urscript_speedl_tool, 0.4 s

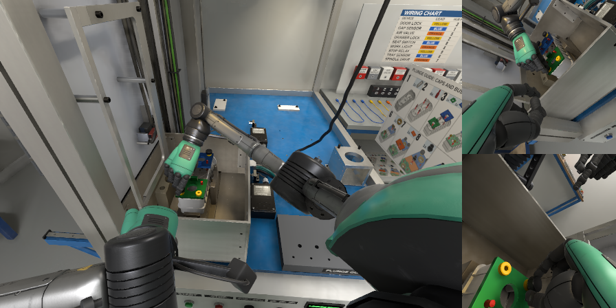R -139 456 441, -32 95 -2, -18 -8 -98, 10, tips 16 29 125, 16 64 126, 7 44 63, -10 42 56, -22 42 51. L -128 364 198, -35 93 7, 4 9 -100, 0, tips 33 -78 95, 29 -110 121, 5 -40 64, -10 -37 59, -22 -38 54. Base. Head -36 36. Camera 1436, 1 60 80, 100 -2 0

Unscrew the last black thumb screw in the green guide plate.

speedl(in_tool([0.000, 0.000, 0.002, 0.56, -0.21, 1.60]), a=5) # right
rq_move(214) # right
set_thumb([0.002, -0.013, 0.001]) # right
set_index([0.000, 0.011, 0.000]) # right
set_middle([0.000, 0.000, 0.000]) # right
set_ring([0.000, 0.000, 0.000]) # right
set_little([0.000, 0.000, 0.000]) # right
speedl(in_tool([0.000, 0.000, 0.000, 0.00, 0.00, 0.00]), a=5) # left
rq_move(255) # left
set_thumb([0.000, 0.000, 0.000]) # left
set_index([0.000, 0.000, 0.000]) # left
set_middle([0.000, 0.000, 0.000]) # left
set_ring([0.000, 0.000, 0.000]) # left
set_little([0.000, 0.000, 0.000]) # left
set_base([0.000, 0.000, 0.000])
set_head([0.00, 0.00])
